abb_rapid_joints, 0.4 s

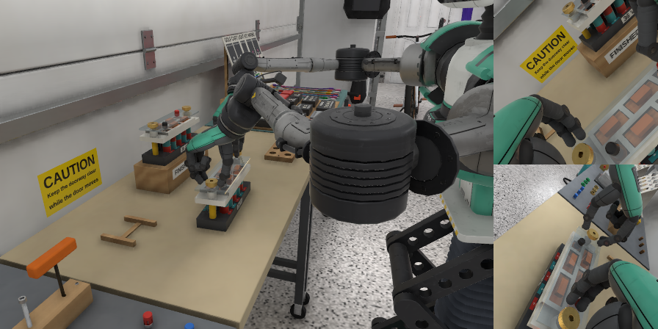R joints 88 41 -81 82 113 -67 -52, 539 -91 967, 0 3 -100, 5 100 3, 30, tips 15 24 124, 23 69 125, 6 69 125, -10 40 65, -22 40 57. L joints 92 47 -88 111 55 -67 59, 539 95 967, 3 -1 -100, -98 21 -3, 30, tips 16 -24 124, 24 -69 125, 7 -70 125, -10 -40 64, -21 -38 58. Torso joints 258. Base. Camera 278 766 1298, 24 -89 -38, -96 -27 0
T_ROB_R: MoveAbsJ [88.2,40.8,-81.1,81.8,112.9,-67.1,-52.5], vmax, fine, tool0;
T_ROB_R: g_MoveTo 30.4;
T_ROB_R: Set_thumb [14.9,24.1,124.1];
T_ROB_R: Set_index [23.2,69.5,125.0];
T_ROB_R: Set_middle [5.8,69.5,124.8];
T_ROB_R: Set_ring [-9.9,40.2,65.1];
T_ROB_R: Set_little [-21.9,39.9,57.4];
T_ROB_L: MoveAbsJ [92.1,47.0,-88.3,110.6,54.7,-66.6,58.6], vmax, fine, tool0;
T_ROB_L: g_MoveTo 30.1;
T_ROB_L: Set_thumb [15.7,-24.3,123.9];
T_ROB_L: Set_index [23.8,-69.4,125.2];
T_ROB_L: Set_middle [6.7,-69.5,124.8];
T_ROB_L: Set_ring [-9.6,-40.3,64.3];
T_ROB_L: Set_little [-21.0,-38.1,58.0];
Set_torso [257.9];
Set_base [0.0,0.0,0.0];

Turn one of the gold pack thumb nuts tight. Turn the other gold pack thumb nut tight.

T_ROB_R: MoveAbsJ [90.6,20.6,-81.5,50.6,120.0,-99.3,-98.8], vmax, fine, tool0;
T_ROB_R: g_MoveTo 30.8;
T_ROB_R: Set_thumb [15.0,23.7,124.1];
T_ROB_R: Set_middle [6.1,69.0,124.7];
T_ROB_R: Set_ring [-10.0,39.9,65.6];
T_ROB_R: Set_little [-21.7,39.9,58.9];
T_ROB_L: MoveAbsJ [91.0,32.3,-87.2,103.9,47.3,-98.6,99.5], vmax, fine, tool0;
T_ROB_L: g_MoveTo 29.9;
T_ROB_L: Set_thumb [15.5,-24.1,124.0];
T_ROB_L: Set_index [23.8,-69.0,125.1];
T_ROB_L: Set_middle [6.7,-69.6,124.8];
T_ROB_L: Set_ring [-9.6,-39.8,65.1];
T_ROB_L: Set_little [-21.0,-39.1,59.0];
Set_base [0.0,-0.1,0.0];
